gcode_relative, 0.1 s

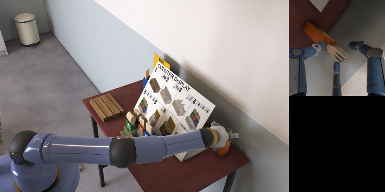R 751 -350 923, 82 7 -57, 57 4 82, 61, tips 0 -39 146, 34 19 147, -33 19 147. Base. Camera -109 -731 1812, 55 57 -61, 72 -69 1

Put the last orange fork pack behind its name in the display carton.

G91 G1 X0.0 Y0.0 Z0.0 A0.0 B0.0 C0.0 S53.2
M100 (index) -9.1 -5.2 1.0
M100 (middle) 8.3 -5.2 0.9
